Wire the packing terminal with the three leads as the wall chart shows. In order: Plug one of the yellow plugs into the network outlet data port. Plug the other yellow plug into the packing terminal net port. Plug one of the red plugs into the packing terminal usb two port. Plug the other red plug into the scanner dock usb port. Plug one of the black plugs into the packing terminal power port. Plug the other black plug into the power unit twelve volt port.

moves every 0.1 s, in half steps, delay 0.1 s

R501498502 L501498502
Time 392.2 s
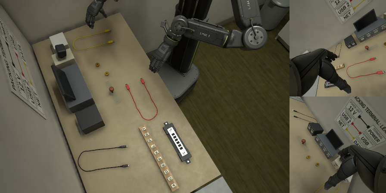C565 R442721464500600500430500429081t513490603i518589604m503589605r489590602l476588586e468695554 L518716398500600500570500572081t513510603i518411604m503411605r489410602l476412586e609675398

B500502504
B500506516
B501511531
B501516546
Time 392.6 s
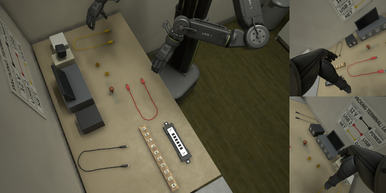C565 R446721455500600500435500424081t513490603i518589604m503589605r489590602l476588586e467695548 L527715394501600500565500576081t513510603i518411604m503411605r489410602l476412586e616675399

B501520558
B501524566
R505498501 L505500501 B501526571
B501526572
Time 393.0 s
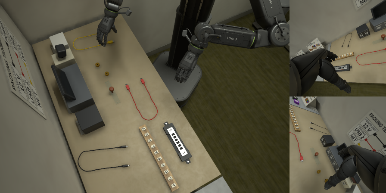C565 R468721425500600500451500413081t513490603i518589604m503589605r489590602l476588586e469695523 L558716381500600500549500587081t513510603i518411604m503411605r489410602l476412586e643675404

B501524569
B501522562
B501519553
B501514540
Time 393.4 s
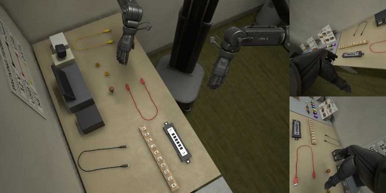C565 R488721406500600500465500406081t513490603i518589604m503589605r489590602l476588586e475695499 L585716376500600500535500594081t513510603i518411604m503411605r489410602l476412586e668675414

B500508524
hold
hold
hold
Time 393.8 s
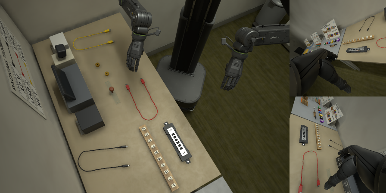C565 R494721402500600500469500405081t513490603i518589604m503589605r489590602l476588586e477695494 L591716376500600500531500595081t513510603i518411604m503411605r489410602l476412586e673675417

hold
hold
hold
hold
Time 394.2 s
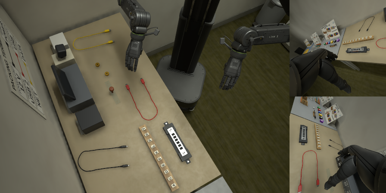C565 R494721402500600500469500405081t513490603i518589604m503589605r489590602l476588586e477695494 L591716376500600500531500595081t513510603i518411604m503411605r489410602l476412586e673675417

hold
hold
hold
Ri499500500m500492500r500497501
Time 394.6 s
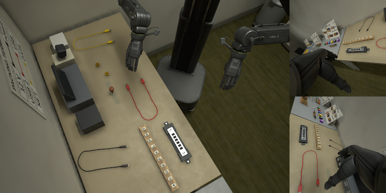C565 R494721402500600500469500405081t513490603i518589604m503589605r489590602l476588586e477695494 L591716376500600500531500595081t513510603i518411604m503411605r489410602l476412586e673675417

Ri497500500m500471494r500480500l501490505
Ri496500500m501454476r501451484l504464503
Ri496500500m502459464r502450462l506447484
Rm502478468r502468457l505458462
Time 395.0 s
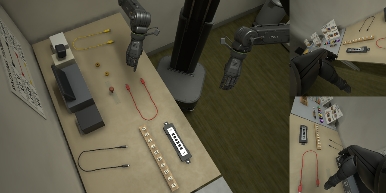C565 R494721402500600500469500405064t513490603i514589604m504544583r490542586l480550588e477695494 L591716376500600500531500595081t513510603i518411604m503411605r489410602l476412586e673675417

Rr501491473l502482463
Rm500498494l501498481
Rm500499495r500500498l500502495
Rr500500498l500501497 B502499501
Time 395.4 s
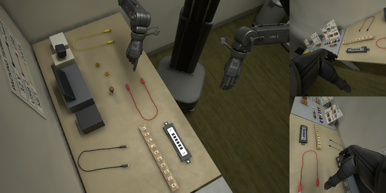C565 R494721402500600500469500405061t513489603i513589604m505537565r491533559l482532553e477695494 L591716376500600500531500595081t513510603i518411604m503411605r489410602l476412586e673675417

B510493507
Rr500500498 B523484516
Rr500500498 B533477522
B535475523
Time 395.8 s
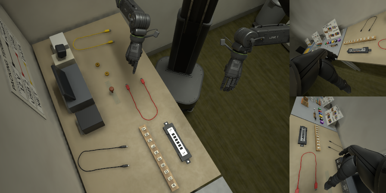C565 R491720393500600499473499404061t513489603i513589604m505536562r491533557l482533550e469695483 L590715372500600500527500596081t513510603i518411604m503411605r489410602l476412586e668675415

B530478520
Rr500501499 B518487512
hold
hold
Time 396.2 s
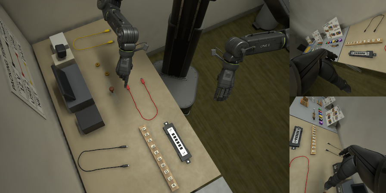C565 R484722382501600500477500403061t513489603i513589604m505536562r491534556l482533550e461695473 L584716364501600500523500597081t513510603i518411604m503411605r489410602l476412586e663675412

hold
hold
hold
hold
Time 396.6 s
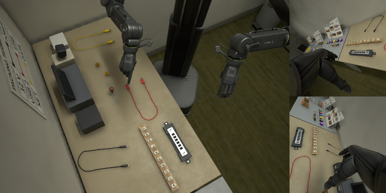C565 R486721383500600500477500403061t513489603i513589604m505536562r491534556l482533550e461695473 L585716365500600500523500597081t513510603i518411604m503411605r489410602l476412586e663675412

hold
hold
hold
hold
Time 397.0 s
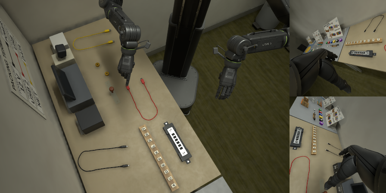C565 R485721383500600500477500403061t513489603i513589604m505536562r491534556l482533550e461695473 L585716365500600500523500597081t513510603i518411604m503411605r489410602l476412586e663675412

hold
hold
hold
hold
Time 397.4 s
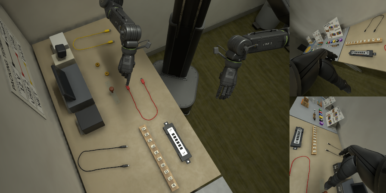C565 R485721382500600500477500403061t513489603i513589604m505536562r491534556l482533550e461695473 L585716365500600500523500597081t513510603i518411604m503411605r489410602l476412586e663675412

R500502504 L502504503
R502516503e501518497 L502516503e499518498
R501536502e501536497 L501536502e499536498
R501554502e502552499 L499554503e498554501
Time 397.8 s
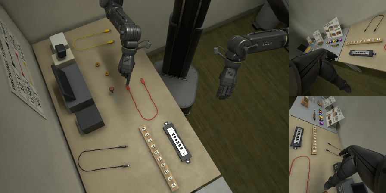C565 R486723383500600500477500403061t513489603i513589604m505536562r491534556l482533550e461697473 L585718365500600500523500597081t513510603i518411604m503411605r489410602l476412586e663677412

R498564501e503558501 L498564501e498560501
R499564503e503560501 L499564503e498560501
R499562503e503560501 L499562503e498560501
R502558503e502558499 L502556503e500558500
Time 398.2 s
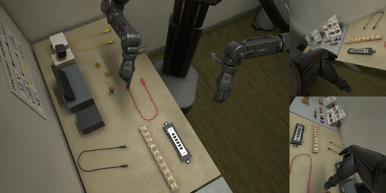C565 R485733383500600500477500403061t513489603i513589604m505536562r491534556l482533550e462706474 L585728365500600500523500597081t513510603i518411604m503411605r489410602l476412586e663686413

R501552502e501556497 L501552502e499558498
R501542502e497554495 L501542502e500552496
hold
hold
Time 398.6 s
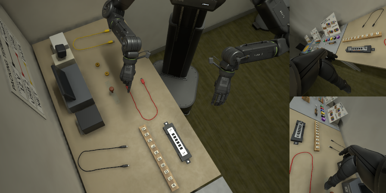C565 R485741383500600500477500403061t513489603i513589604m505536562r491534556l482533550e461715473 L585735365500600500523500597081t513510603i518411604m503411605r489410602l476412586e663694412

hold
hold
R500500504i500498501
R495502515499498498500t500506501i500490501e481486511
R490506530499496498500t500511501i500488501e463470527
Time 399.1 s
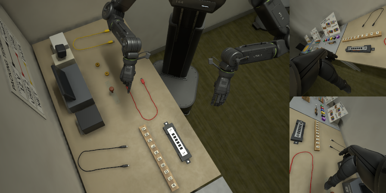C565 R485741383500600500477500403060t513490603i513588604m505536562r491534556l482533550e461715473 L585736365500600500523500597081t513510603i518411604m503411605r489410602l476412586e663695412

R481512549500492496500t500512501i500489500
R476518568499490494500t500512500i500489500
R469522584499488491500t500512500i500493500
R468526594498486489500t500511500i500494500e459436606
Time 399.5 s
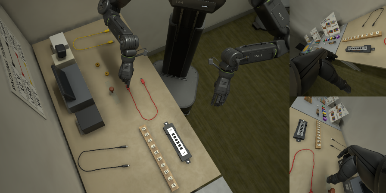C565 R483743390502600499480500402037t513504605i513572605m505536562r491534556l482533550e453708484 L585736365500600500523500597081t513510603i518411604m503411605r489410602l476412586e663695412

R465526601498486489500t500504500i500495500
R463528602498484489500t500503500
R463528602498484489500t500502500i500495500
R465528601501484490500t501515498i502484498m500500498r500500498l500500498
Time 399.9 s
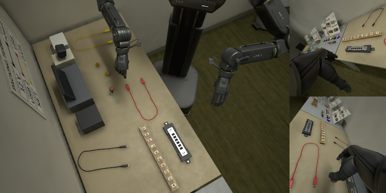C565 R476748407509600498489499401026t513512605i513565605m505536562r491534556l482533550e447695501 L585736365500600500523500597081t513510603i518411604m503411605r489410602l476412586e663695412

R466528602501484490500t500501500i500498500m501500500r500499500l501500500e474394569
R469528603501484490500i499505500m500500501r500500501
R468530606501484490500i499509501r500500501l500500501e499416564
R466532607501484490500e510432564
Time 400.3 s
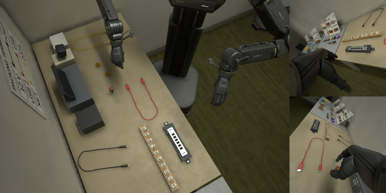C565 R472752421514599499497500400022t513515604i513563605m505536562r492534556l483533550e444679512 L585736365500600500523500597081t513510603i518411604m503411605r489410602l476412586e663695412

R462532607501484490500e536470579
R459530606501486490500
R458526605501486490500
R461524605501484490500
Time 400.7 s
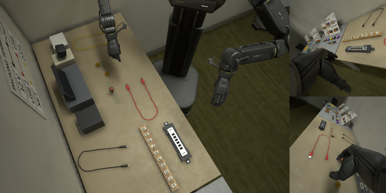C565 R465757439520598502506500400025t513513605i513566605m505536563r492534556l482533550e451676525 L585736365500600500523500597081t513510603i518411604m503411605r489410602l476412586e663695412

R464524603501484490500e595542576
R465524605500482488500e595548562
R465526605500482488500e592552547
R465528605500482488500e583554534
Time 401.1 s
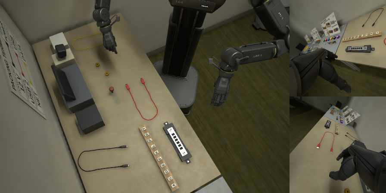C565 R460761453525597504513501401025t513513605i513566605m505536563r492534556l482533550e466683536 L585736365500600500523500597081t513510603i518411604m503411605r489410602l476412586e663695412

R464528603501484490500e572554519
R464530603503484489500e558552507
R466530602503484489500
R465532601503482489500
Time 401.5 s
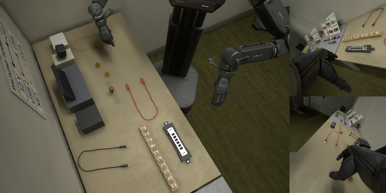C565 R453766471530595506522499402025t513513605i513566605m505536563r492534556l482533550e476691539 L585736365500600500523500597081t513510603i518411604m503411605r489410602l476412586e663695412

R469530596504484491500
R471526588504484491500e479494492
R476522573505488492500
R482516555504490495500
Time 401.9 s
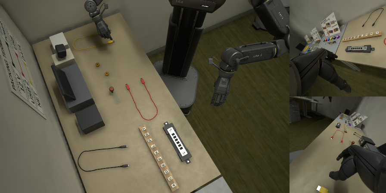C565 R449770484534594509529499404025t513513605i513566605m505536563r492534556l482533550e475691538 L585736365500600500523500597081t513510603i518411604m503411605r489410602l476412586e663695412

R488510535
hold
R498500508502498499500
hold
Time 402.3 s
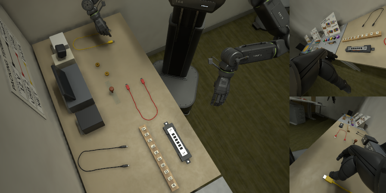C565 R447771490536593511532499405025t513513605i513566605m505536563r492534556l482533550e474691537 L585736365500600500523500597081t513510603i518411604m503411605r489410602l476412586e663695412

hold
hold
R501508502
R499518503
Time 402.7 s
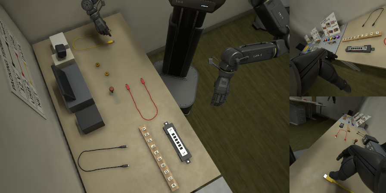C565 R447771490536593512532500405025t513513605i513566605m505536563r492534556l482533550e474691537 L585736365500600500523500597081t513510603i518411604m503411605r489410602l476412586e663695412

R499532505501504502500
R495544508
R495554508500506500500
R494562509500506500500
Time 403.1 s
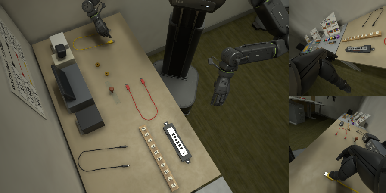C565 R446777491536593511531500405025t513513605i513566605m505536563r492534556l482533550e474695534 L585736365500600500523500597081t513510603i518411604m503411605r489410602l476412586e663695412

R495566508
R497568507e486532462
R498564504e480524463
R498558501
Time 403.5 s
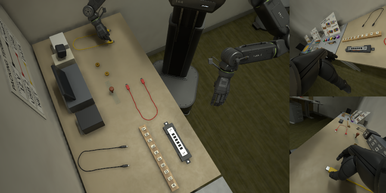C565 R445789492537592510529499404025t513513605i513566605m505536563r492534556l482533550e472701528 L585736365500600500523500597081t513510603i518411604m503411605r489410602l476412586e663695412

R498548501
R501536502
R501522502
R501512502
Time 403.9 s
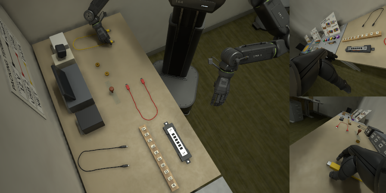C565 R445795492537592511528500404025t513513605i513566605m505536563r492534556l482533550e470704524 L585736365500600500523500597081t513510603i518411604m503411605r489410602l476412586e663695412

hold
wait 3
R501500502
R499500503
R498502504500498500500
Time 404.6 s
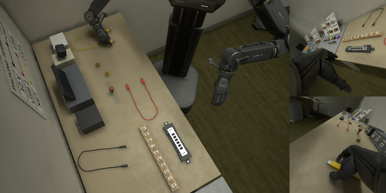C565 R445795492536593511529500404025t513513605i513566605m505536563r492534556l482533550e470705523 L585736365500600500523500597081t513510603i518411604m503411605r489410602l476412586e663695412

hold
hold
hold
hold
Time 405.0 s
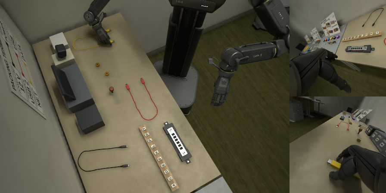C565 R445796492536593511529500404025t513513605i513566605m505536563r492534556l482533550e470705523 L585736365500600500523500597081t513510603i518411604m503411605r489410602l476412586e663695412

Rt500506500i500495500
hold
Rt500506500i500495500
Rt500505500i500495500
Rt500504500i500495500
